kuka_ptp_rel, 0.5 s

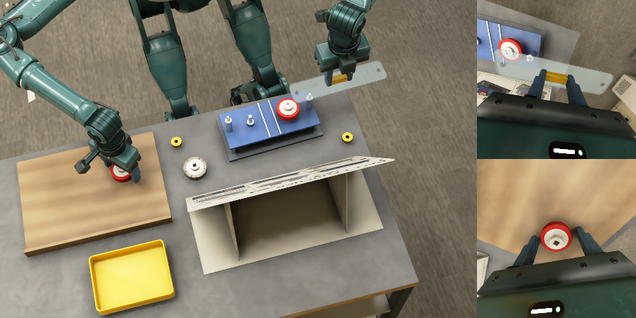R joints 83 69 -95 101 -94 80 -92, 438 -364 21, 0 0 -100, -82 -58 0, 73. L joints 99 38 -91 93 -82 94 49, 491 169 159, 0 0 -100, 11 99 0, 39. Torso joints 305. Base. Camera 1282 -344 1533, -44 14 -88, 38 92 -4

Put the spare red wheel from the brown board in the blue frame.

R: PTP_REL {A1 0.04, A2 0.12, A3 0.04, A4 0.24, A5 -0.17, A6 -0.03, A7 0.17}
R: GRIP(43.9)
L: GRIP(21.8)
